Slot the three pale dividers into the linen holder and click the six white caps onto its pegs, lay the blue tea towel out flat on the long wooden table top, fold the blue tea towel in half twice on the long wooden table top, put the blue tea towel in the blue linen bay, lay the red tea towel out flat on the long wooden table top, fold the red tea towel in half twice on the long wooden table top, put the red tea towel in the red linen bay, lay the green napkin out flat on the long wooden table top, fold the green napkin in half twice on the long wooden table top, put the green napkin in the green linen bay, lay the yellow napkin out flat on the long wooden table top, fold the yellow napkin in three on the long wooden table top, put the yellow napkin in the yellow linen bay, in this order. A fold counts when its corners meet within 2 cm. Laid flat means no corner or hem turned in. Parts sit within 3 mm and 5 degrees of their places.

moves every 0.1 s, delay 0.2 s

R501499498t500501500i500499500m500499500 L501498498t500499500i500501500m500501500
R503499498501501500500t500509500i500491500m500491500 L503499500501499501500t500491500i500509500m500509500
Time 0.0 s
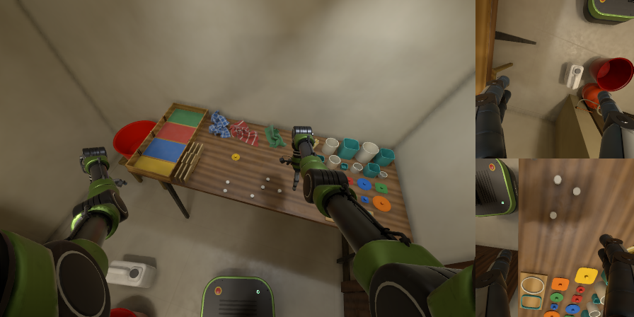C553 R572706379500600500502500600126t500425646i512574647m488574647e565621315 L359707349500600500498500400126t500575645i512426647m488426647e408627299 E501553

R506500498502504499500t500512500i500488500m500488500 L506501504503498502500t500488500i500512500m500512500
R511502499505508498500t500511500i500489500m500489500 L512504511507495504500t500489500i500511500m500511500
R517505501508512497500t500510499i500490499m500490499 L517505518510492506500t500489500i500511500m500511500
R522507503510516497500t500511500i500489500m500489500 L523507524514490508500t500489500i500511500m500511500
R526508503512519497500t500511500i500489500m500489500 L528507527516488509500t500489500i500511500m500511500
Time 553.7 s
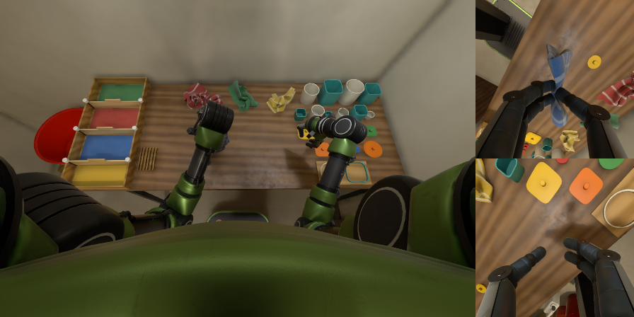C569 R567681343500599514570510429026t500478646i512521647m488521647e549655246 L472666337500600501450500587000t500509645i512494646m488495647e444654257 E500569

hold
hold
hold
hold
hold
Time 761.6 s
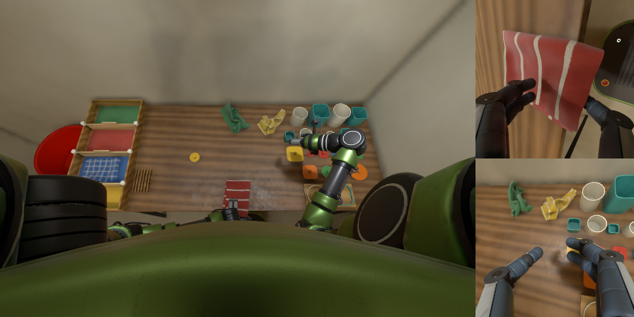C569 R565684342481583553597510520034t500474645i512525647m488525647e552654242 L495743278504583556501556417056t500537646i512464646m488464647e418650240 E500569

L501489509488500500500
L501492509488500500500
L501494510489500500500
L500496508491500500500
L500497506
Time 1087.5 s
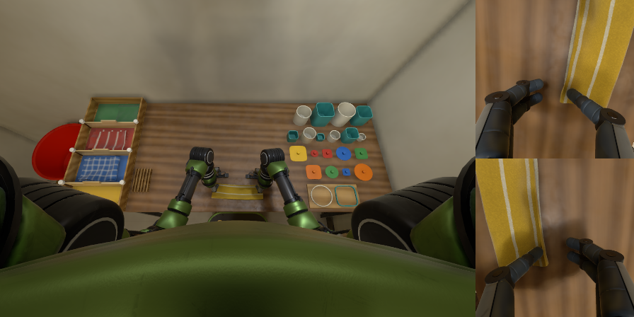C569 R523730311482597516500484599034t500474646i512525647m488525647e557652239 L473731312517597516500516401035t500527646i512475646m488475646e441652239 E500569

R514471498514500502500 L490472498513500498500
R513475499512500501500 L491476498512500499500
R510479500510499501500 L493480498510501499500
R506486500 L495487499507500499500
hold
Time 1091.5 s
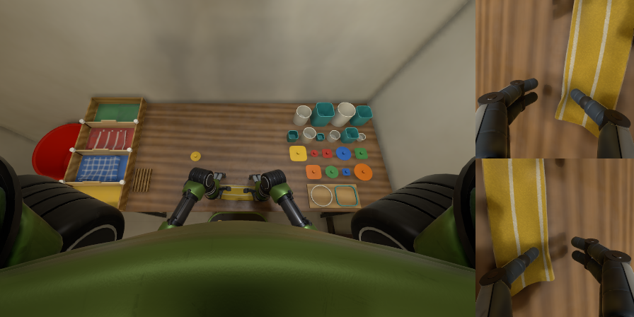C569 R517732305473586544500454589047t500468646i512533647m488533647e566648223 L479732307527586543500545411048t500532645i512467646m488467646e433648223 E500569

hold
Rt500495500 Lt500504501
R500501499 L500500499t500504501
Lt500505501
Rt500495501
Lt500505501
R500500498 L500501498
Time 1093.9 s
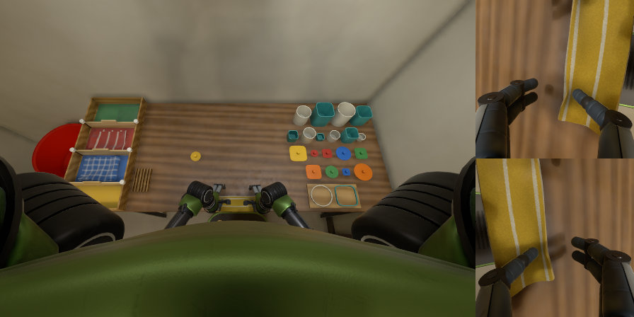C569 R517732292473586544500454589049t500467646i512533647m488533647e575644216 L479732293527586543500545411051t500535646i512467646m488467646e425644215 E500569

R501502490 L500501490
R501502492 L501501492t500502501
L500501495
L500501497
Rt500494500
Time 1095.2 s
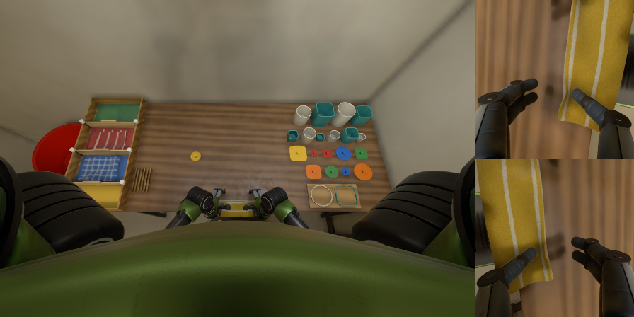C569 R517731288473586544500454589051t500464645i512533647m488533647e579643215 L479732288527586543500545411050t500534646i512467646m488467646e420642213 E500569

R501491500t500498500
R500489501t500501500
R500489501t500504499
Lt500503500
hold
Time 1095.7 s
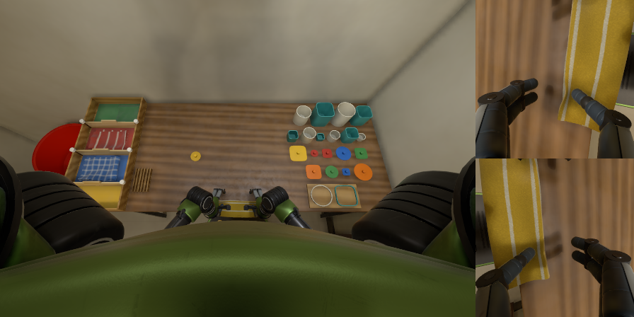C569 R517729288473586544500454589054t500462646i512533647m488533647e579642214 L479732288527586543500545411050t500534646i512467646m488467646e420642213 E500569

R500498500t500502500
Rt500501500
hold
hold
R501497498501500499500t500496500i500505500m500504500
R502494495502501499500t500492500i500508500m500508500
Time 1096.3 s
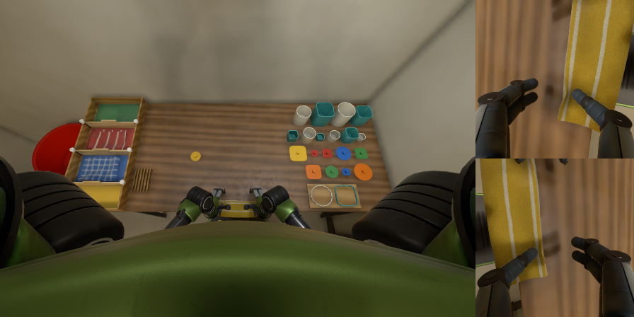C569 R517727288473586544500454589050t500466645i512533647m488533647e580642214 L479732288527586543500545411050t500535645i512467646m488467646e420642213 E500569

R505489490503501497500
R507486485504502497500i500505500
R508488480505502496500
R508492476506502496500 Lt500502500
R507499471507502496500
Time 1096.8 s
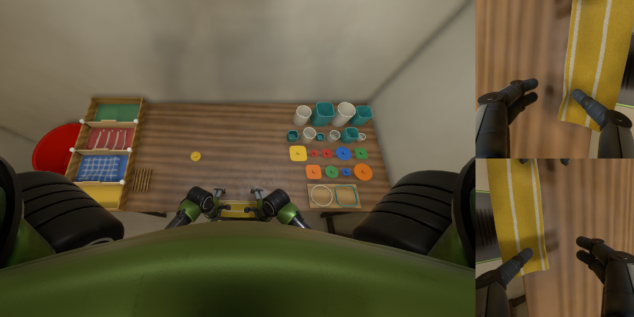C569 R519724285476585547500452587065t500458645i512540647m488540647e584640213 L479732288527586543500545411050t500535645i512467646m488467646e420642213 E500569

R507504469507502496500
R506509470507502497500 Lt500502501
R505513474506502498500
R504518480505501499500
R502523486505500500500
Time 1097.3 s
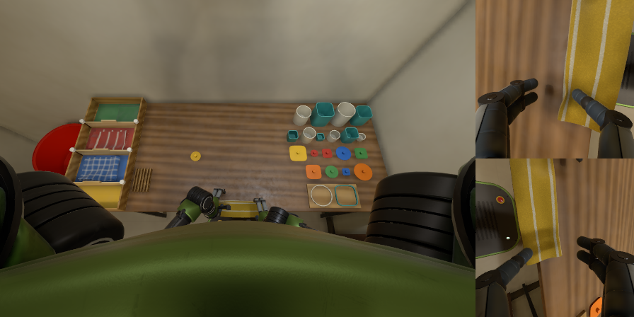C569 R522724274482581555499444583065t500458645i512541647m488541647e603635226 L479732288527586543500545411050t500534645i512467646m488467646e420642213 E500569

R501525492505500500500
R501525497506500500500
R500523501507500500500
R500521504507500500500 Lt500502500
R500517508508500500500
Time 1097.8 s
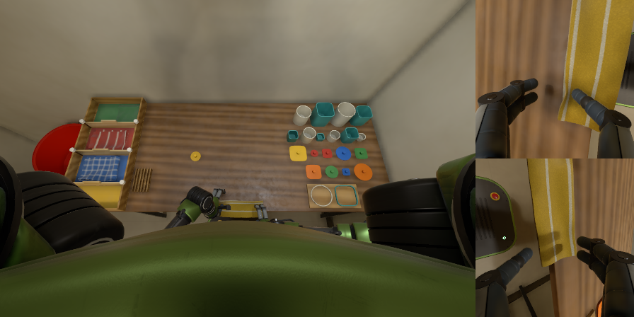C569 R523733270483577561500438578065t500458645i512541647m488541647e607636247 L479732288527586543500545411050t500534646i512467646m488467646e420642213 E500569

R500512511508500500500
R500508511508500500500
R500504509506500500500
R500502506
hold
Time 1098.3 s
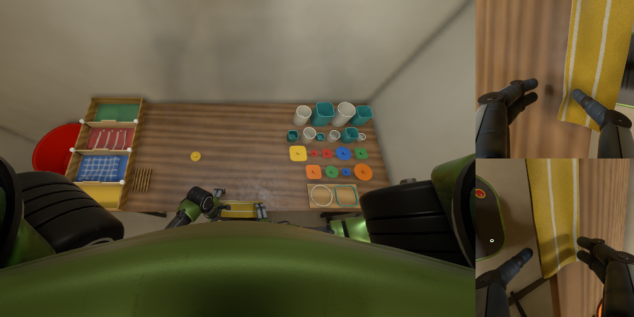C569 R523738273483570569500430571065t500458645i512541647m488541647e603639252 L479732288527586543500545411050t500534645i512467646m488467646e420642213 E500569

hold
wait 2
R500499502501500500500 L500500500
R500498504 L500499500
R499496506 L500498500t500501500
R499495508501500500500 L500497499
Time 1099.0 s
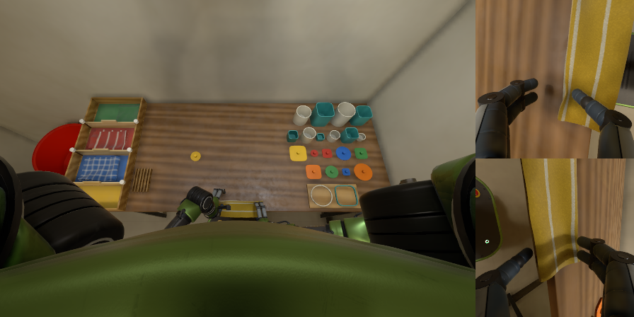C569 R523739275483569571500428569065t500458645i512541647m488541647e603639252 L479732288527586543500545411050t500534645i512467646m488467646e420642213 E500569

R499493507 L500497499
R500493505 L500496499
R500492503 L500494500t500499500
R500492501 L500492501
R500492501499500500500 L500491501
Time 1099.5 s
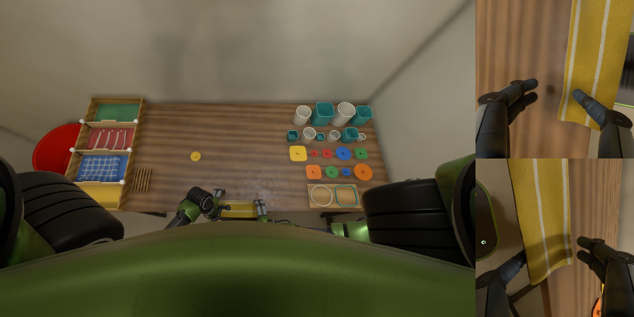C569 R522737277483568572500427569065t500458645i512541647m488541647e604638248 L479731288527586543500545411051t500535645i512467646m488467646e420642213 E500569

R499493500 L500491500
R499495500 L500493500
hold
hold
R500499500
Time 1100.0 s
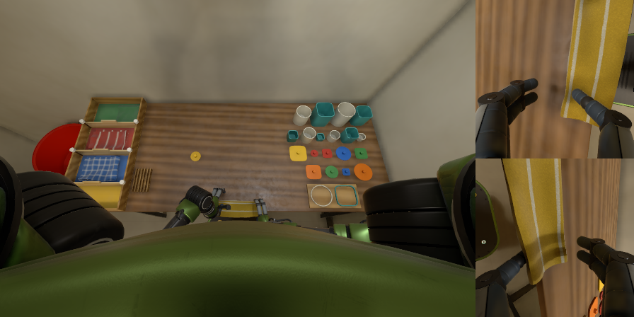C569 R522734278483568571500428569065t500458645i512541647m488541647e605638246 L479728288527586543500545411050t500534646i512467646m488467646e419642212 E500569

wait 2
L497496497501500501500t500508500i500492500m500492500
L495492494502499501500
L493488489504499503500
L491486484505498504500
L491489478506498504500
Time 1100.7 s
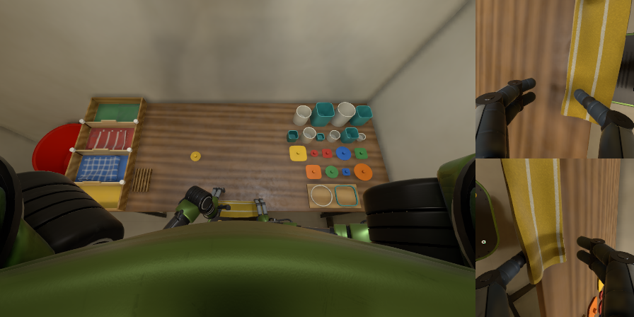C569 R522733278483568571500428569065t500458645i512541647m488541647e605637246 L479727287527586544500546411060t500540646i512462647m488462647e418641211 E500569

L491494473506497504500
L492500469507497504500
L492505468507498503500
L493511471507499502500
L494517476506499501500
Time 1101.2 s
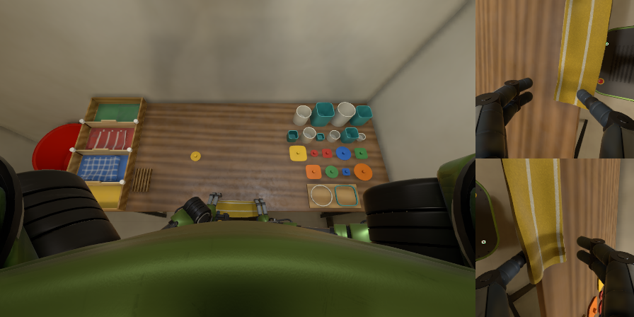C569 R522733278483568571500428569065t500458645i512541647m488541647e605638246 L476723279520584551500552415066t500542646i512460646m488459646e402636215 E500569

L497522482506499501500
L499525488506499500500
L500526494506500500500
L500526500507500500500
L500523504507500500500
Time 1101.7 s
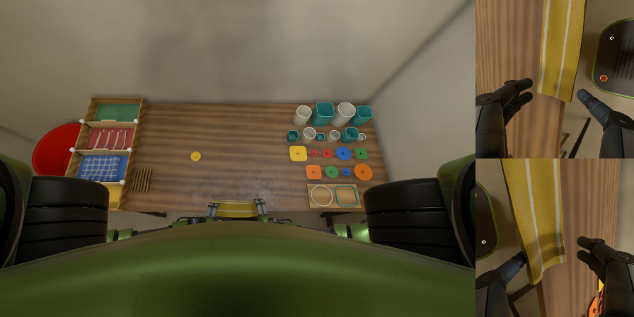C569 R523733278483568571500428569065t500458645i512541647m488541647e605637246 L474729270517579559500560420066t500542646i512460646m488459646e389634241 E500569

L500519508508500500500
L500513511509500500500
L499507513509500500500
L500502513507500500500
L499499513505500500500
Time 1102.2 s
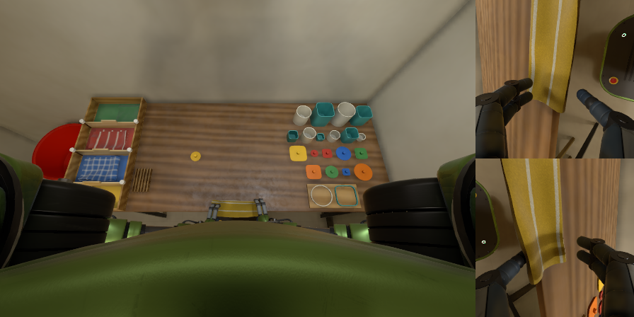C569 R522733278483568571500428569065t500458645i512541647m488541647e605638246 L474738272517573567500568426066t500542646i512460646m488459646e392637250 E500569

L500498510
L500498508502500500500
L500498505
hold
hold
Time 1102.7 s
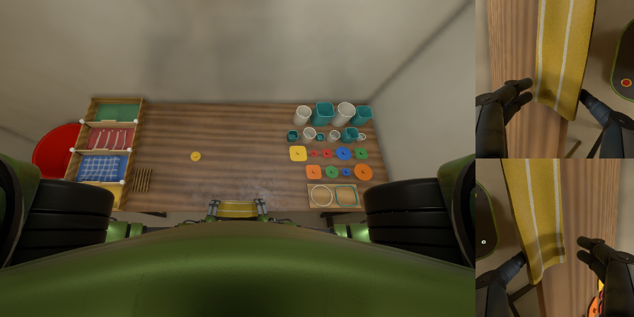C569 R522733278483568571500428569065t500458645i512541647m488541647e605638246 L473738277517568571500572431066t500542646i512460646m488459646e393638247 E500569

hold
hold
L500498500
R500499500 L500496500
R500498500 L500493499
R500497500 L500491499
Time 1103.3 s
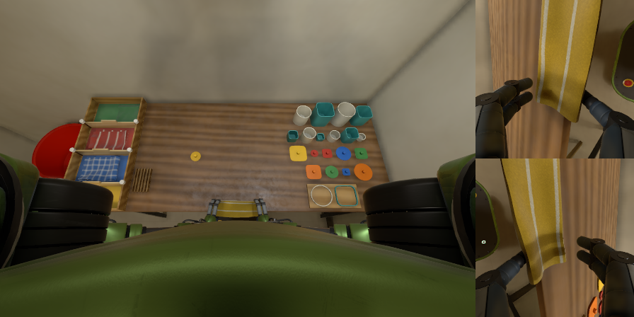C569 R522733278483568571500428569065t500458645i512541647m488541647e605638246 L473738278517568572500573432066t500542646i512460646m488459646e393638246 E500569

R500496499 L500491499499500500500
R501496499 L500491500
R501496499 L500491500
R501496499 L500491500
R500496500 L501491500
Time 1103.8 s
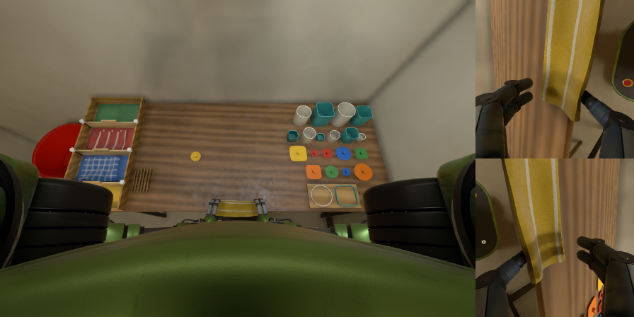C569 R523732278483568571500428569065t500458645i512541647m488541647e606637246 L474735278517568571500572431066t500542646i512460646m488459646e392637245 E500569

L500492500499500500500
R499498500 L500494500
hold
hold
hold
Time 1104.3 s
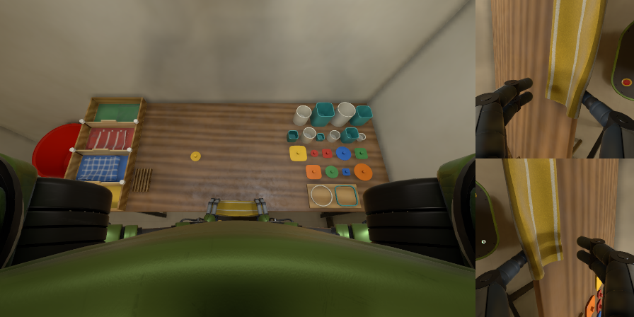C569 R523731278483568571500428569065t500458645i512541647m488541647e606637246 L473732278517569571500572430066t500542646i512460646m488459646e391636243 E500569

hold
R500500499t500505500i500495500m500495500 Lt500495500i500505500m500505500
R501501498 L500501499
R500501498t500505500i500495500m500495500 L500502498t500495500i500505500m500505500
R500502498t500505500i500495500m500495500 L501502498t500495500i500505500m500505500
R500501498t500505500i500495500m500495500 L501502497t500495500i500505500m500505500
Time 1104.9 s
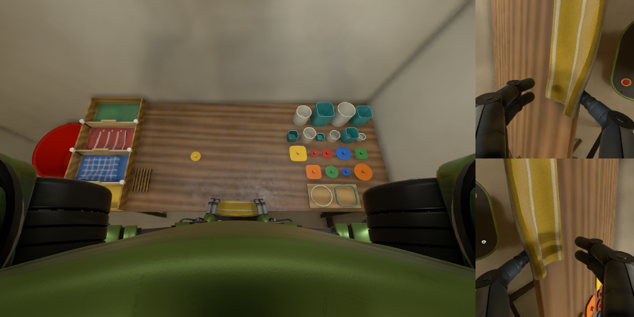C569 R523731277483568571500428569058t500462645i512537647m488537647e606637246 L473731278517569570500572430058t500538646i512463646m488463646e390636243 E500569

R500501497t500505500i500495500m500495500 L501501497t500495500i500505500m500505500
R500501497t500505500i500495500m500495500 L500501497t500495500i500505500m500505500
R500502497t500505500i500495500m500495500 L500501497t500495500i500505500m500505500
R500502497t500505500i500495500m500495500 L500502497t500495500i500505500m500505500
R500502497t500505500i500494500m500495500 Lt500495500i500505500m500505500
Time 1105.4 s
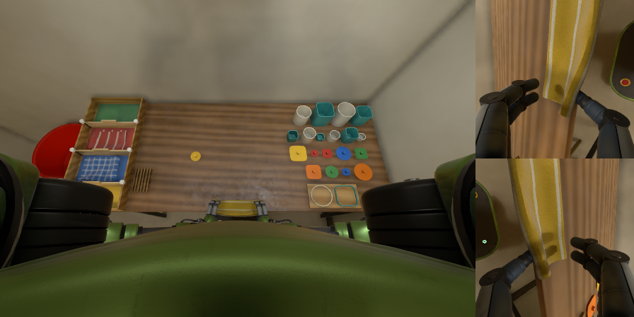C569 R523732276483568571500428569045t500469645i512531647m488531647e606637248 L474732277517569570500572430045t500532646i512470647m488470647e391636246 E500569

R500501497t500505500i500494500m500495500 L500501497t500495500i500505500m500505500
R500501497t500505500i500495500m500495500 L500501497t500495500i500505500m500505500
R500501497t500505500i500494500m500495500 L500501497t500495500i500505500m500505500
R500501497t500505500i500494500m500495500 L500502497t500495500i500505500m500505500
R500501497t500505500i500494500m500495500 Lt500497500i500505500m500505500
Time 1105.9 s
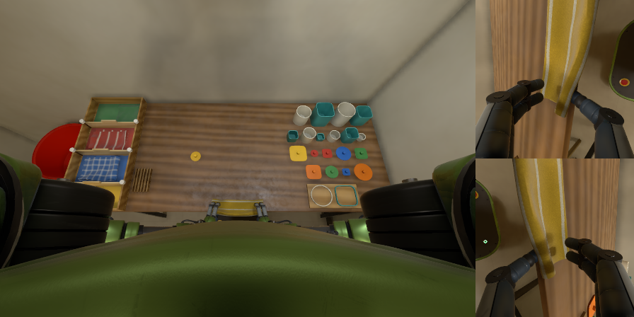C569 R523732275483568571500428569030t500476645i512523647m488523647e606637251 L474733276517569570500572430030t500524646i512477647m488477646e391636248 E500569

R500502497t500505500i500494500m500495500 L499502497t500500499i500505500m500505500
R500502497t500505500i500494500m500495500 Lt500501500i500505500m500505500
R500502497t500505500i500494500m500495500 L499502497i500505500m500505500
R500502497t500505500i500494500m500495500 L500502497i500505500m500505500
R500502497t500505500i500494500m500495500 L500502497i500505500m500505500
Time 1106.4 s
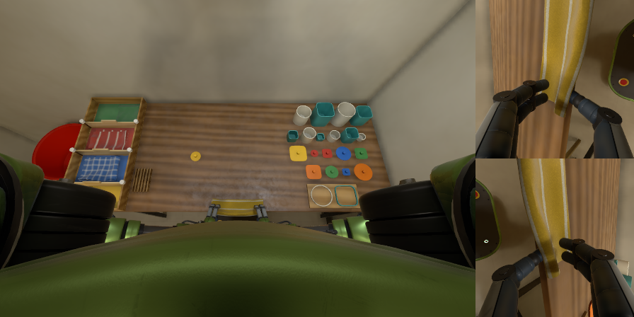C569 R523733274483568571500428569014t500483645i512514647m488516647e605637253 L474733275517569571500572430021t500522645i512484647m488484647e391636251 E500569

R500503497t500505500i500494500m500494500 L500503497i500505500m500505500
R500503497t500505500i500494500m500494500 L500503497i500505500m500505500
R500503497t500505500i500494500m500494500 L501503497i500505500m500505500
R500502497t500505500i500494500m500494500 L501502496i500505500m500505500
R500502497t500506500i500494499m500494500 L500502496i500505500m500505500
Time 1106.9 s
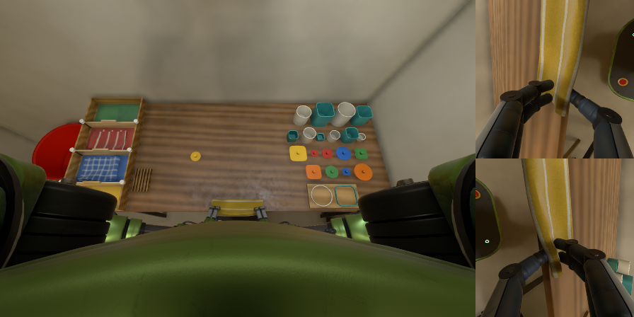C569 R523734273483568571500428569000t500491646i512506647m488509647e605638255 L474734274517569571500572430015t500523646i512491647m488491647e392637253 E500569

R500502497t500507499m500493499 L500503496i500505500m500505500
R500503497t500505498i500493497m500495498 Li500505500m500505500
R500503497t500509496i500490496m500492497 L500502498t500496499i500502499m500502499
Rm500492496 Lt500492498i500504498m500504498
hold
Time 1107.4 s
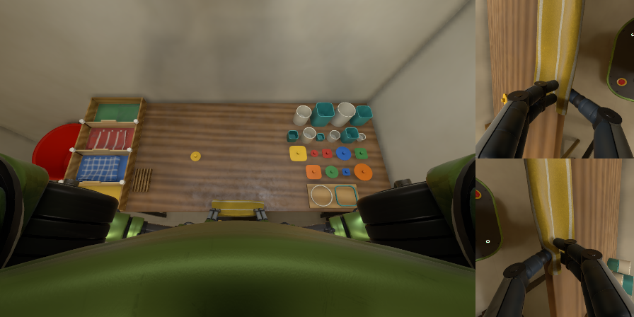C569 R522735272483568571500428569000t500493647i512506649m488506648e604638257 L474735273517569570500572430008t500523646i512498647m488498647e393637256 E500569

L500500499
Lt500496499m500503499
Li500503499
hold
Rt500510495i500489495m500491496 Lt500496499i500504499m500505498
Rt500514493i500486494m500488495 Lt500492497i500506497m500507497
Li500507497m500508497
Lt500492497
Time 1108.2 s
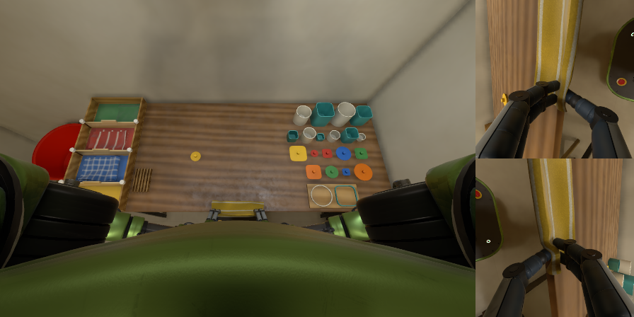C569 R523735272483568571500428569000t500493647i512505649m488506648e603638258 L474736273517569571500572430000t500516644i512500646m488499646e393637257 E500569

hold
R500498500499500500500 L499498500m500508496
R500495500498500500500 L499495500499500500500
R500491501497500500500 L499491501497500500500
R501487501496500500500t500511495i500489495m500491496 L500487501496500500500
R501484502495500500500t500508496i500491496m500493497 L500484502494500500500
R500482503494500500500 L500483503494500500500
R500481505492500500500 L501481505492500500500
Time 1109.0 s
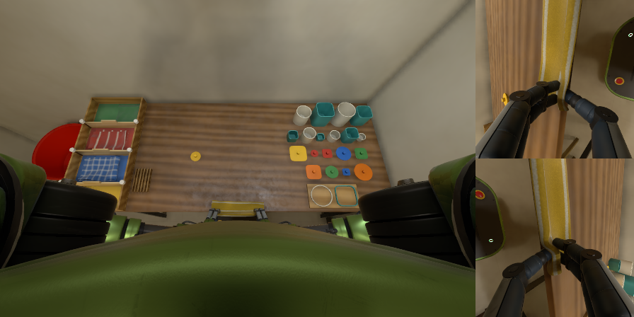C569 R523733272483571569500430572000t500493647i512505649m488505648e605637255 L473733273517571568500569428000t500516644i512500646m488499646e391636253 E500569

R500480507491500500500 L501480507491500500500
R500480509490500500500t500509497 L501479509490500500500
R500479510490500500500 L501478510490500500500
R500478510489500500500 L501477511489500500500
R500477510488500500500 L501477512488500500500
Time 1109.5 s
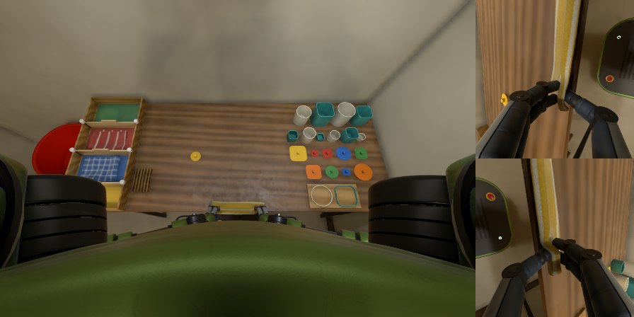C569 R523726275483578560499439579000t500492647i512505648m488505648e608635237 L474726275517578560500561421000t500516644i512500646m488499646e390634233 E500569

R500476511487500500500 L501476512487500500500
R499475511487500501500 L500475512487500499500
R499477510488500501500 L500478510488500499500
R499481509491500500500 L499482508491500499500
R500488506494500500500 L500489506494500500500
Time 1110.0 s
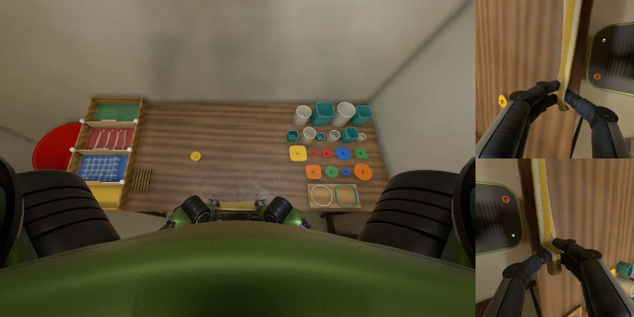C569 R523717279483587547500453588000t500492647i512505649m488505648e596636216 L474717279517587546500547412000t500516644i512500646m488499646e404635212 E500569

hold
hold
hold
hold
hold
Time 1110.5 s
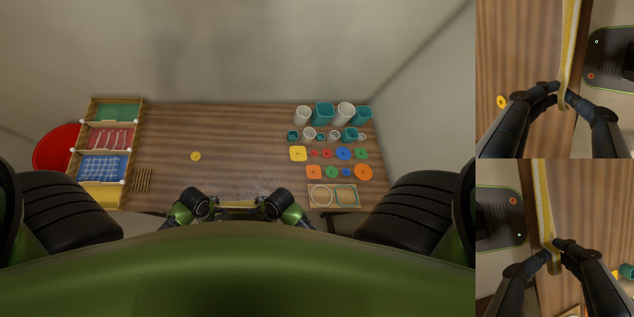C569 R523713280483590541500459591000t500492647i512505649m488505648e588637211 L474713281517590540500541409000t500516644i512500646m488499646e412637208 E500569

hold
R500499500e499497500 L500499500e501497500
R500494500e499492500 L500494500e501492500
R500486500e499484500 L500485500e501484500
R500477500e499477500 L500476500e501477499
R500471500e499473500 L500470500e501473499
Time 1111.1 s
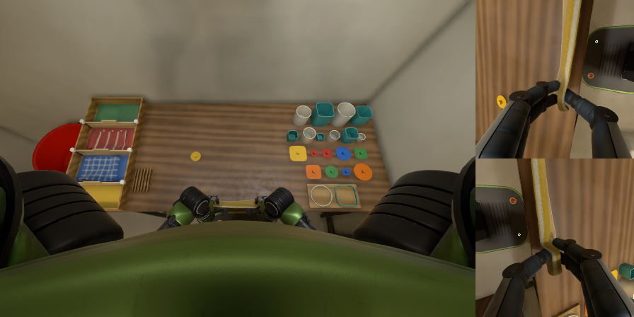C569 R523713280483590541500459591000t500492647i512505649m488505648e588637211 L474713281517590540500541409000t500516644i512500646m488499646e412637208 E500569

R500469500e499471500 L500470500e501471499
R500474500e499472500 L500475500e501472500
R500483500 L500484500
L500492500
hold
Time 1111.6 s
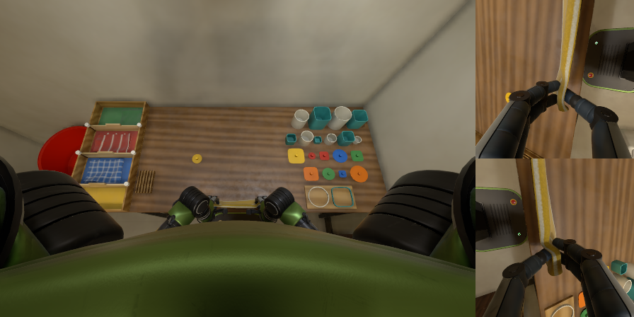C568 R523712280483590541501459591000t500492647i512505649m488505648e588637210 L474713281518590540499541409000t500516644i512500646m488499646e411637209 E500569

hold
hold
hold
B500502501
B501509503
B502520506
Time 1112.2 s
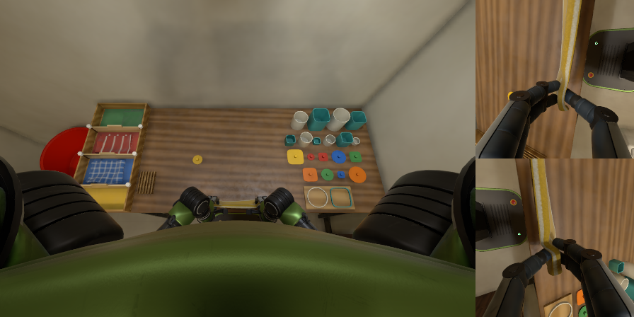C570 R525712275483590541501459591000t500492647i512505649m488505648e590636206 L476712277518590540499541409000t500516644i512500646m488499646e414636205 E500569

B503531510
B504541513
B504549516
B505556518
B505561520
